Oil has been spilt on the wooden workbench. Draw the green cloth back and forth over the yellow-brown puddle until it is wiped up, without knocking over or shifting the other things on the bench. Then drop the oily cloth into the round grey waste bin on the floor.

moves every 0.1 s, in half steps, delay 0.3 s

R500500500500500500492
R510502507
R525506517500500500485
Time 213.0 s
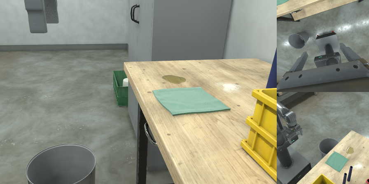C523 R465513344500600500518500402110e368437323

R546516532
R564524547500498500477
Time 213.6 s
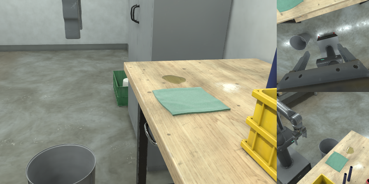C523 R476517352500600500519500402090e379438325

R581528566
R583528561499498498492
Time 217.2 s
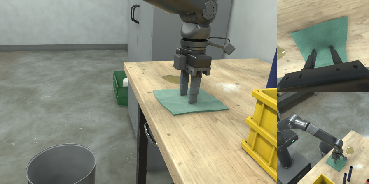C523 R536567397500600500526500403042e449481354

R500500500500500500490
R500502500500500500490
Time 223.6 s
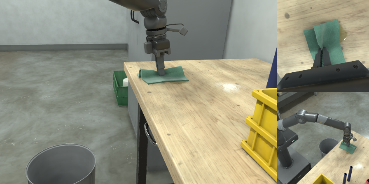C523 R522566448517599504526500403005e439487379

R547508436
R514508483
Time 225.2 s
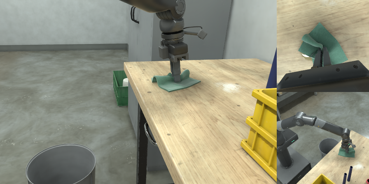C523 R534566433517598505526501403005e445487372

R470510596
R469510594
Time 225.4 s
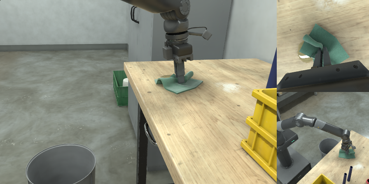C523 R536566430517598505525501403006e446488371

R479510578
R506508526
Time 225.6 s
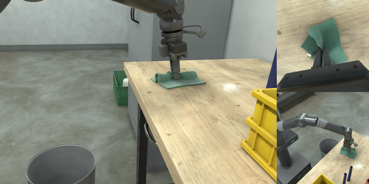C523 R534566438517598505525500403006e445491376

R532506470
R555506428
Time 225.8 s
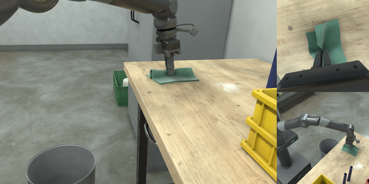C523 R530566451517598504526500403006e444497382

R562504411
R561506417
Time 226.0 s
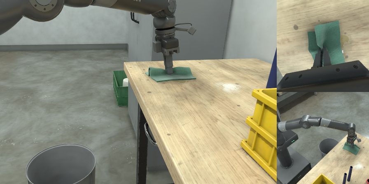C523 R531566452517599504526500403005e445502384

R546506439
R512504488
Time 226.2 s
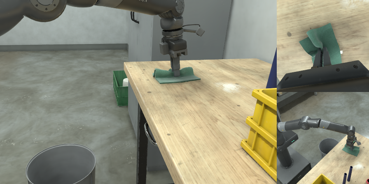C523 R537566444517599505526500403005e447501381

R477502535
R450502572
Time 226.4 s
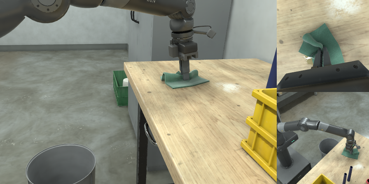C523 R542566438517599505526501403005e451501377

R440500585
R443502582
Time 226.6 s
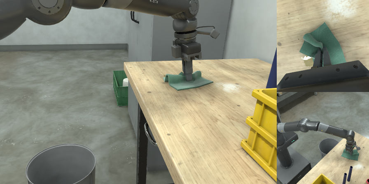C523 R543566437517599505526501403006e452502376

R453504566
R473502537
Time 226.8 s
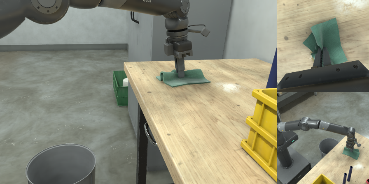C523 R537566445517598505526500403006e449502379

hold
hold
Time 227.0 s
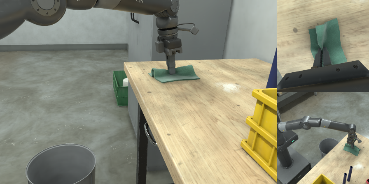C523 R531566454517598504526500403006e446504384

hold
R520504471
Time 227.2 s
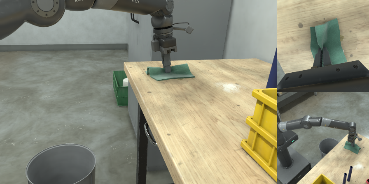C523 R529566457517598504526500403006e444505387

R539504442
R559504418
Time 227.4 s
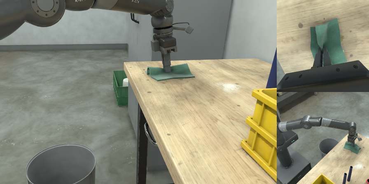C523 R529566457517598504526500403006e444505387

R564504411
R561504412
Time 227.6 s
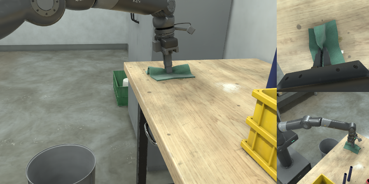C523 R530566455517598505526500403005e445504386

R545504431
R511504477
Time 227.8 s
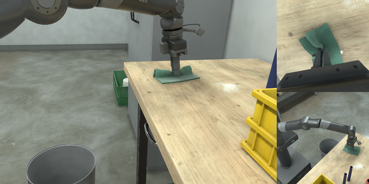C523 R536566447517598505526500403005e448503382

R476504524
R447506558
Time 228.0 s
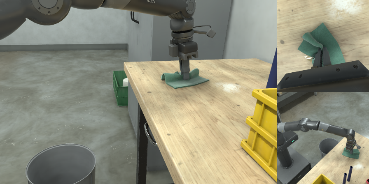C523 R542566439517599505526501403005e451502377

R435506570
R427506580
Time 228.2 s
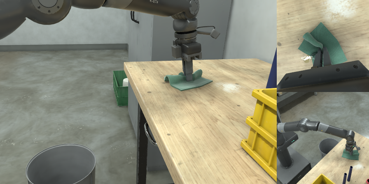C523 R544566435516599505526501403006e452502375

R424508584
R425506586
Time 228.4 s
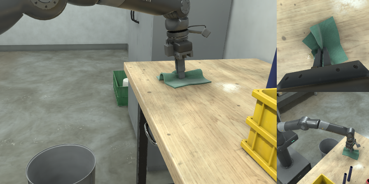C523 R537566443517598505526500403006e449500378

R430504581
R440504570
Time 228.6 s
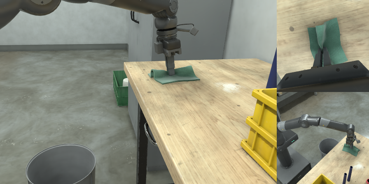C523 R531566449517598504526500403006e445498382

R452506553
R473506528
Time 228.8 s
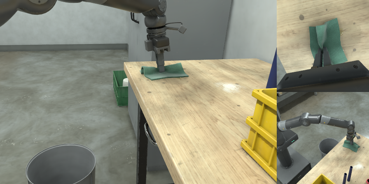C523 R521566461517598504525500403006e441498387

hold
R498506501
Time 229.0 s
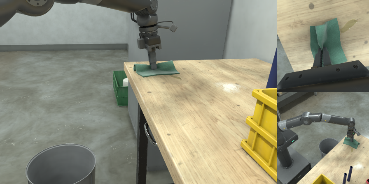C523 R515566468517598504526500403006e438500391

hold
R502506495
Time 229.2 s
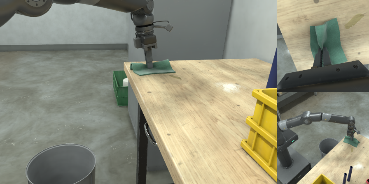C523 R513566470517598504525500403006e436500393

R522504468
R543504436
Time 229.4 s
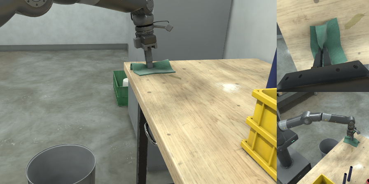C523 R513566470517598504525500403006e436500393

R560504410
R565506402e533474443
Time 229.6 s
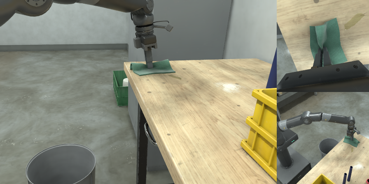C523 R513566470517598505526500403006e436500393

R568510400e537482443
R570510399
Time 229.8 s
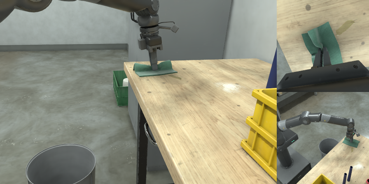C523 R519566462517598505526500403005e438497389

R565508403
R552506418
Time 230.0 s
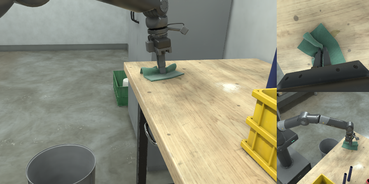C523 R524566454517598505526501403005e441494384

R517506475
R478508532
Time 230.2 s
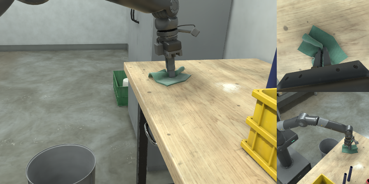C523 R531566444517598505526501403005e445493378

R449508570
R439508581
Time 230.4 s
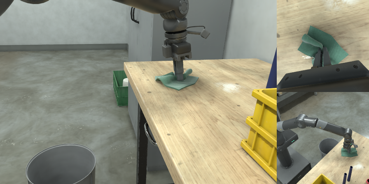C523 R536566436516598505526501403005e447492374

R440508581
R453506564
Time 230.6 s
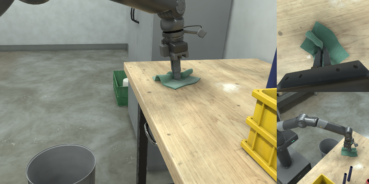C523 R533566441517598505526500403006e446492375

R489504514
R530502460
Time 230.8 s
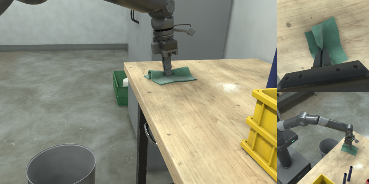C523 R527566450517598504526500403006e443493380

R554504422
R562506410
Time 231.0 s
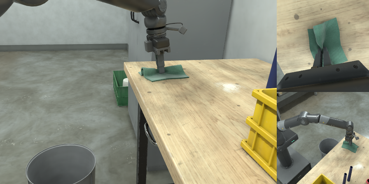C523 R522566455517598504526500403006e441494384

R560506415
R548508433
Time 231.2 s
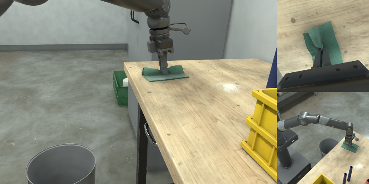C523 R525566452517598504526500403005e442493382

R509510487
R471510542
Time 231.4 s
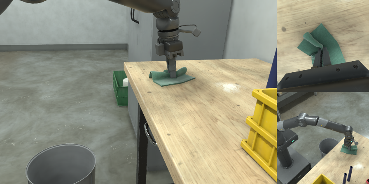C523 R533566441517598505526501403005e445492377

R447510580
R441508591
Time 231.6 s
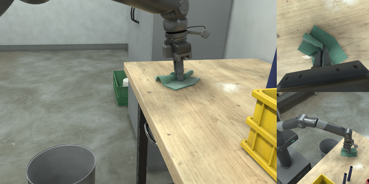C523 R537566435517598505526501403005e447492374

R439510597
R441510596
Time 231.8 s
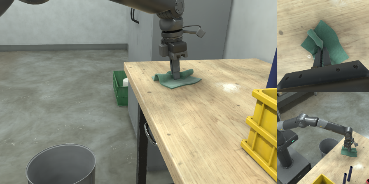C523 R534566440517598505526500403006e446493376

R441508591
R446506583
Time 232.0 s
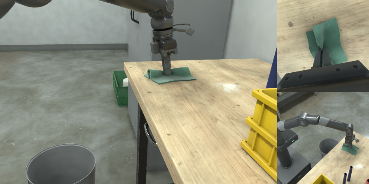C523 R526566452517598504525500403006e443494381

R465506552
hold
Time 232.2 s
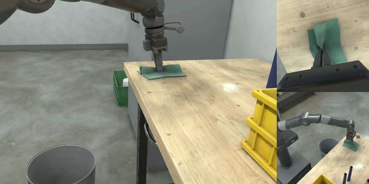C523 R522566459517598504525500403006e440498387

hold
hold
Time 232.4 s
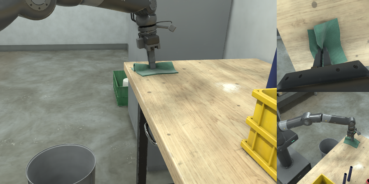C523 R516566468517598504526500403006e438502392

hold
hold
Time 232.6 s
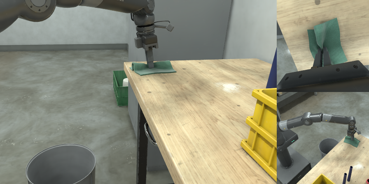C523 R514566471517598504525500403006e437503393

R490488498500496500500
R480466496499494503500
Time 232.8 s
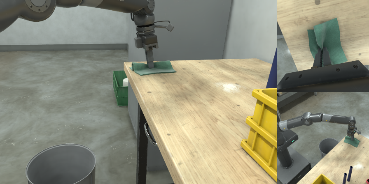C523 R514566471517598504525500403006e437503393

R466438494499492503500
R454422491498490501500
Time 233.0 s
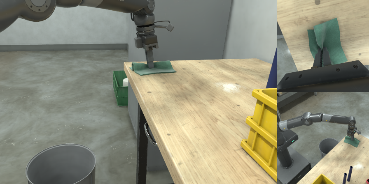C523 R514566470517598504526500403006e437503393

R437416492498490501500
R424426493499490503500
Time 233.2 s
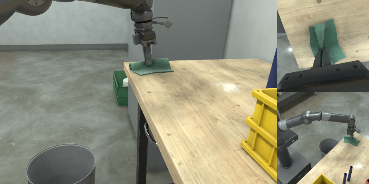C523 R512563470516599504528500404005e436499393

R410438500499488503500
R400454507497486503500
